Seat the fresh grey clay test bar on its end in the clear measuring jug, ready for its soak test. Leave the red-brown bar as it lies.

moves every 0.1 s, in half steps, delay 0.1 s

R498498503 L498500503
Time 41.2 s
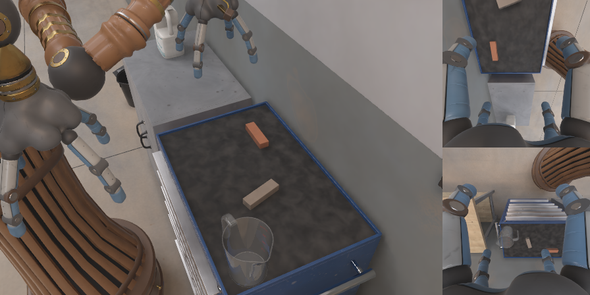C544 R426616356500600500538500592195t500390679i609500679m500609679r391500679e355586293 L488624477500600500462500408195t500610679i610500679m500390679r390500679e419598413

Li503500499r497500499
Li513500495r487500495
R499498504 L499498504i523500489r477500489
Li529500483r471500483
Li523500484r477500484
Li514500489r486500489
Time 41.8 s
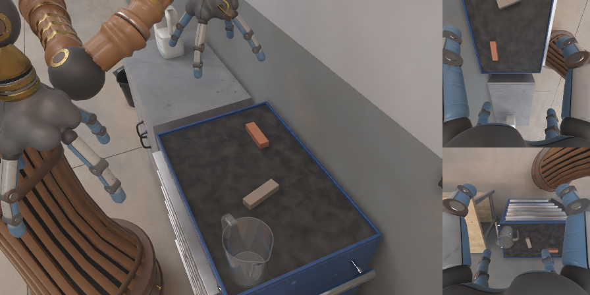C544 R426616356500600500538500592195t500390679i609500679m500609679r391500679e355586293 L488624477500600500462500408195t500610679i636500666m500390679r364500666e419598413

Li507500494r493500494
hold
Lt500499500m500501500
Lm500502501
L500502503498498499500t500491503i497500503m500514504r503500503e497486498
L502504501498496499500t500497500i500500499m500503500r500500499e492476494
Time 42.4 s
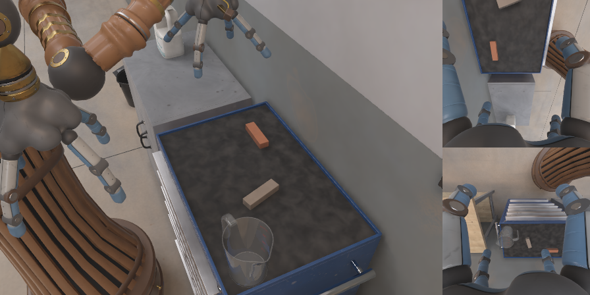C544 R426616356500600500538500592195t500390679i609500679m500609679r391500679e355586293 L488624477500600500462500408195t500609679i646500658m500391679r354500658e419598413

L502506497500496500500t500496499m500502499e489478491
L505510494500494500500i501500499m500499497r499500499e490484493
L508512493500492500500t500497499m500502499e494488495
L510514493500492500500t500497500m500504500e489480494
L512518491500490500500t500495500m500505500e487470490
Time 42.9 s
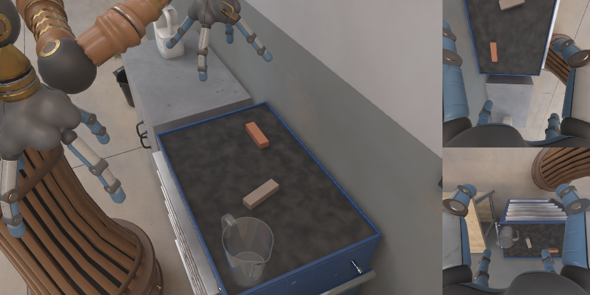C544 R426616356500600500538500592195t500390679i609500679m500609679r391500679e355586293 L490627475500600500467500406185t500603679i643500660m500398679r357500660e417592411

L513522490501488498500e484462491
L514522485501488498500t500496500m500505500e489470494
L516518482498488499500t500493500m500504500e492466497
L518526483498486499500t500492500m500505500e494466498
L518530483501484498500t500491500m500504500e496482499
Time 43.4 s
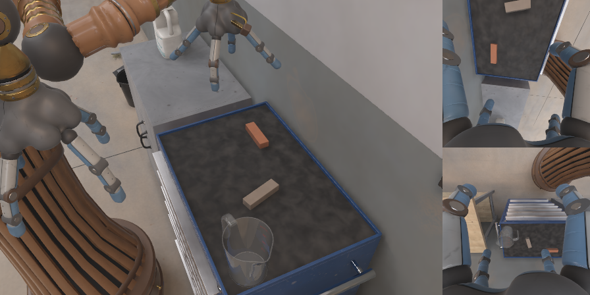C544 R426615356500600500538500592195t500390679i609500679m500609679r391500679e355586293 L495633470499600500478500402171t500596679i644500659m500405679r356500659e414583409

L520530480501484498500t500494500m500505500e500508500
L520532480500484497500t500494500m500505500e503520502
L522532481498482499500t500495500m500505500
L520532480498482499500t500494500m500509500
L523532480498482499500t500495500m500505500
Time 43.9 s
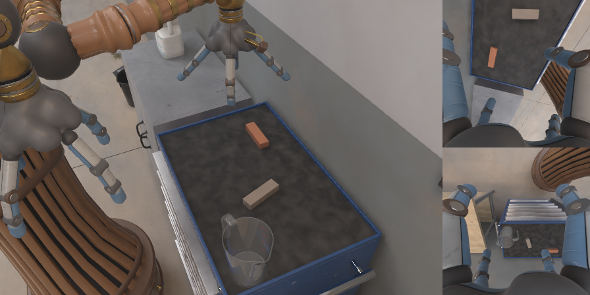C544 R426616356500600500538500592195t500390679i609500679m500609679r391500679e356587293 L501642464500600500495500400153t500584679i644500659m500412679r356500659e413583409

L523538480500482500500t500494500m500505500
L524538478501482498500m500505500
L524538478500480497500t500494500e508518506
L523538480498480499500m500505500e512514507
L523540480498480499500t500494500m500505500e512516507
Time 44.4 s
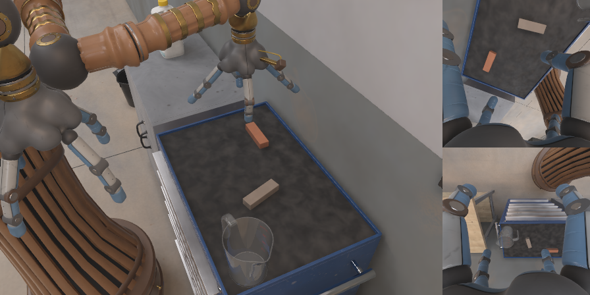C544 R426616356500600500538500592195t500390679i609500679m500609679r391500679e356586293 L508652457500600501513501401137t500576679i644500659m500420679r356500659e415589410

L524542478498482499500t500495500m500505500
L524538478498482499500t500497500m500510500
L523540480500482497500t500496500m500505500
L521538479500482497500t500496500m500509500
L520536477498482499500t500495500
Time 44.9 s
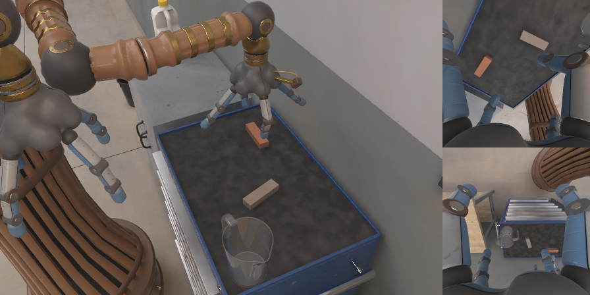C544 R426616356500600500538500592195t500390679i609500679m500609679r391500679e355586293 L515664450500600500532501405121t500570679i644500659m500429679r356500659e418594412

L520538480498482499500t500495500
L522538481498482499500t500495500m500505500
L519536482498484499500t500495500m500505500e519512512
L518536483498486499500t500495500m500505500e514514511
L517534485500486497500t500495500m500505500e513514510
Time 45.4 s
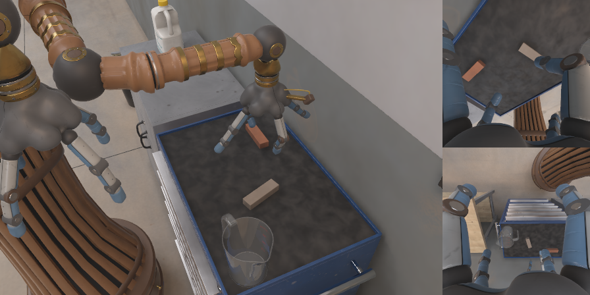C544 R426616356500600500538500592195t500390679i609500679m500609679r391500679e355586293 L521675444499600500548500412105t500562679i644500659m500437679r356500659e421599414

L514534485498486499500t500495500m500506500
L514532485498488499500t500495500m500505500
L514530488500490497500t500495500m500506500
L512530491498490499500t500495500m500505500
L510528493498492499500t500495500m500506500
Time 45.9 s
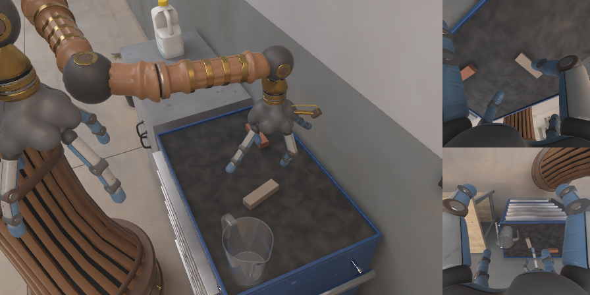C544 R426616356500600500538500592195t500390679i609500679m500609679r391500679e355586293 L526685439500600500558500419090t500554679i644500659m500444679r356500659e424603417

L508526493498494499500t500495500m500505500
L505524494498494499500t500495500m500506500
L501522498t500495500m500509500
L502520501500498500500t500495500m500506500
L500518503t500495500m500505500
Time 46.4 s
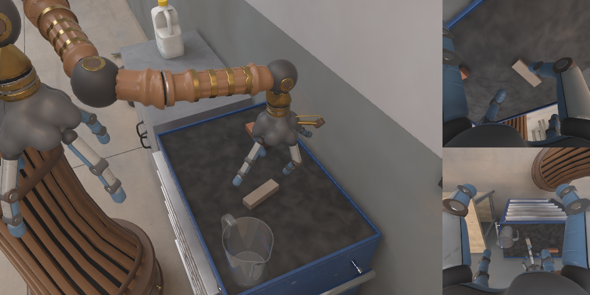C544 R426616356500600500538500592195t500390679i609500679m500609679r391500679e355586293 L528692436500600500563500423074t500546679i644500659m500453679r356500659e426607419

L499516504t500495500m500505500
L498512503t500495500m500505500
L499508502t500497499i501500499m500505498r499500499
L499506502t500488495i499500501m500518493r501500501
L499504504t500497499i501500499m500506498r499500499
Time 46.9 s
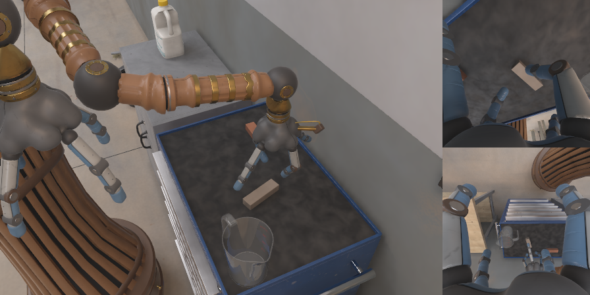C544 R426616356500600500538500592195t500390679i609500679m500609679r391500679e355586293 L528697436500600500564500423058t500539679i644500659m500461679r356500659e426610419

Lt500491497i499500501m500513495r501500501
Lt500506503i503500497m500493504r497500497
Lm500492504
hold
Lt500502501i504500497r496500497
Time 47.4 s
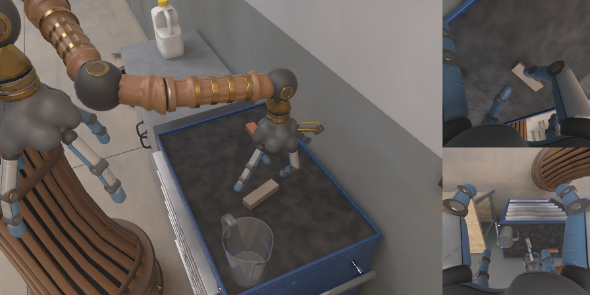C544 R426616356500600500538500592195t500390679i609500679m500609679r391500679e355586293 L528697437500600500564500423049t500536678i643500660m500467677r357500660e426610420

hold
L498498503i502500498m500499500r498500498
L496498505
L496498505e508494503
hold
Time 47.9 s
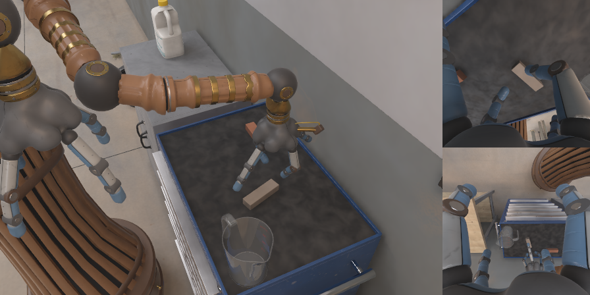C544 R426616356500600500538500592195t500390679i609500679m500609679r391500679e355586293 L528697437500600500564500423056t500538679i646500657m500463679r354500657e426610420

hold
hold
L498500503
L499506502
L499510502501502498500
L499510502
